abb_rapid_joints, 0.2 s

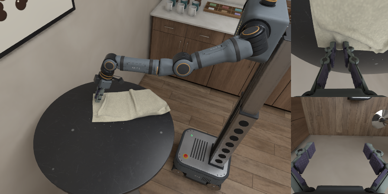R joints 4 143 113 142 -76 14, 402 -337 1417, 0 0 -100, 0 100 0, 106. L joints 57 21 33 2 -72 25, 694 478 1103, 28 24 -93, -65 76 0, 17. Torso joints 942. Camera 223 1088 1908, 22 -65 -73, -93 -38 5
T_ROB_R: MoveAbsJ [3.7,143.1,112.6,141.8,-75.6,13.8], vmax, fine, tool0;
T_ROB_R: g_MoveTo 105.9;
T_ROB_L: MoveAbsJ [56.8,20.6,33.2,2.1,-71.6,24.5], vmax, fine, tool0;
T_ROB_L: g_MoveTo 16.8;
Set_torso [942.0];

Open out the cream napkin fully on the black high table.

T_ROB_R: g_MoveTo 106.0;
T_ROB_L: MoveAbsJ [55.9,20.9,34.6,2.3,-72.0,24.6], vmax, fine, tool0;
